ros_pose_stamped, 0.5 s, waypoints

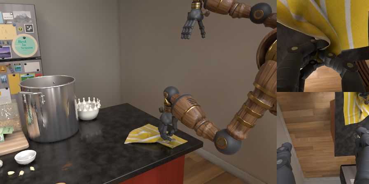R 666 15 1461, 0 0 -100, 0 100 0, 126, tips 0 -75 145, 23 74 147, 0 74 147, -23 74 147. L 529 319 968, 5 0 -100, -25 -97 -1, 0, tips 0 -1 140, 23 0 143, 0 -16 148, -23 0 142. Camera -248 1031 1514, 79 -54 -28, -56 -83 0
right_pose: {position: {x: 0.6662, y: 0.0150, z: 1.4610}, orientation: {x: 0.000, y: -1.000, z: 0.000, w: 0.000}}
right_gripper: {position: 0.1261}
right_thumb: {thumb_x: 0.0000, thumb_y: -0.0753, thumb_z: 0.1451}
right_index: {index_x: 0.0230, index_y: 0.0736, index_z: 0.1467}
right_middle: {middle_x: 0.0000, middle_y: 0.0736, middle_z: 0.1467}
right_ring: {ring_x: -0.0230, ring_y: 0.0736, ring_z: 0.1467}
left_pose: {position: {x: 0.5285, y: 0.3185, z: 0.9680}, orientation: {x: -0.992, y: 0.125, z: -0.025, w: 0.002}}
left_gripper: {position: 0.0000}
left_thumb: {thumb_x: 0.0000, thumb_y: -0.0007, thumb_z: 0.1401}
left_index: {index_x: 0.0230, index_y: -0.0004, index_z: 0.1426}
left_middle: {middle_x: 0.0000, middle_y: -0.0162, middle_z: 0.1479}
left_ring: {ring_x: -0.0230, ring_y: 0.0001, ring_z: 0.1422}

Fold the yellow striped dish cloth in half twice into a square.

right_pose: {position: {x: 0.6663, y: 0.0151, z: 1.4609}, orientation: {x: 0.000, y: -1.000, z: 0.000, w: 0.000}}
left_pose: {position: {x: 0.5318, y: 0.2776, z: 0.9606}, orientation: {x: -0.960, y: 0.279, z: -0.024, w: 0.006}}
left_thumb: {thumb_x: 0.0000, thumb_y: -0.0110, thumb_z: 0.1343}
left_index: {index_x: 0.0230, index_y: 0.0016, index_z: 0.1416}
left_middle: {middle_x: 0.0000, middle_y: 0.0010, middle_z: 0.1416}
left_ring: {ring_x: -0.0230, ring_y: 0.0007, ring_z: 0.1422}
